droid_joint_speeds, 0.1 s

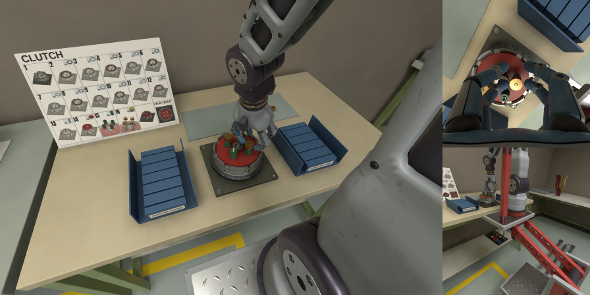R joints -1 2 144 -23 29 165, 616 -43 976, 13 -18 -97, -82 -58 0, 24, tips 18 -20 147, 18 20 146, -18 22 146, -18 -21 147. Torso joints 406. Base. Head -19 49. Camera 287 165 1374, 62 -21 -76, -32 -95 0

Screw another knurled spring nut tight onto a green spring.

[0.13, -0.09, 0.07, 0.30, -0.26, -1.59, 0.80, 0.000, 0.000, 0.000, 0.000, 0.000, 0.000, 0.000, 0.000, 0.000, 0.000, 0.015, 0.000, 0.000, 0.000, 0.000, 0.00, 0.00, 0.00]
